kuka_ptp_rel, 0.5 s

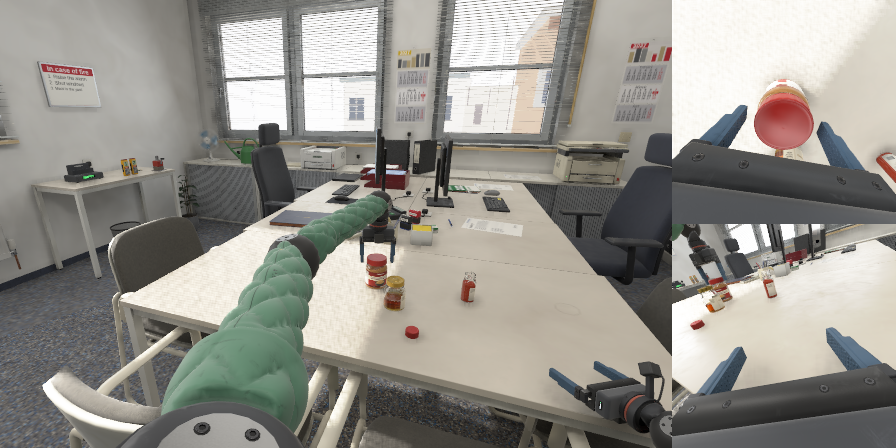R joints 52 -4 -60 65 -89 26 -50, 871 426 41, 25 95 -18, 97 -26 0, 110. L joints 73 69 -62 39 77 -92 -148, 703 1038 107, 0 0 -100, 90 -44 0, 96. Torso joints 530. Camera 102 94 613, 40 86 -32, 91 -42 -1

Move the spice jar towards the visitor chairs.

L: PTP_REL {A1 1.61, A2 -0.17, A3 1.95, A4 1.06, A5 -2.34, A6 -3.00, A7 28.42}
